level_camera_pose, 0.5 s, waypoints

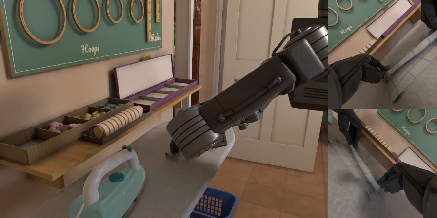R 171 462 1083, -45 89 10, -87 -46 18, 0, tips 12 50 97, 17 38 104, 3 41 104, -11 38 103, -24 40 92. L 53 460 943, -31 89 34, 59 46 -66, 0, tips 14 -47 99, 19 -51 107, 3 -43 104, -11 -40 102, -23 -42 92. Base. Camera 1366, 0 30 95, 100 0 0
R543615521455589510413454518000t500500500i500500500m500500500r500500500l500500500 L513615486469589534559546434000t500500500i500500500m500500500r500500500l500500500 B500500500

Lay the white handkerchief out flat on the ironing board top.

R541615522t501481507i501510502m500507502r500506499l500509500 L511614487469589534559546434000t499515505i499503498m501496501r500492500l499494500
